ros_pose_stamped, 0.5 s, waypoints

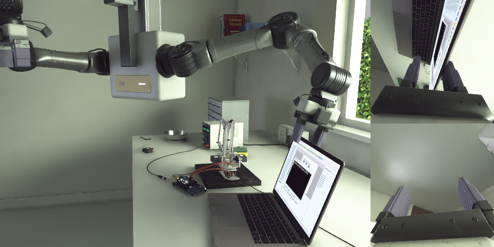R 557 6 1177, 0 0 -100, 0 100 0, 94. L 141 721 957, 19 -26 -95, -55 77 -32, 45. Base. Camera 967 925 1149, -79 -59 -18, -59 80 -1
right_pose: {position: {x: 0.5569, y: 0.0057, z: 1.1767}, orientation: {x: 0.000, y: -1.000, z: 0.000, w: 0.000}}
right_gripper: {position: 0.0940}
left_pose: {position: {x: 0.1412, y: 0.7209, z: 0.9573}, orientation: {x: -0.301, y: 0.940, z: -0.154, w: 0.051}}
left_gripper: {position: 0.0447}
base: {forward: 0.0000, left: 0.0000, turn_left: 0.000}

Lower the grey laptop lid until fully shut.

right_pose: {position: {x: 0.5573, y: 0.0054, z: 1.1769}, orientation: {x: 0.000, y: -1.000, z: 0.000, w: 0.000}}
left_pose: {position: {x: 0.2081, y: 0.6285, z: 0.9589}, orientation: {x: -0.302, y: 0.946, z: -0.111, w: 0.037}}
left_gripper: {position: 0.0442}
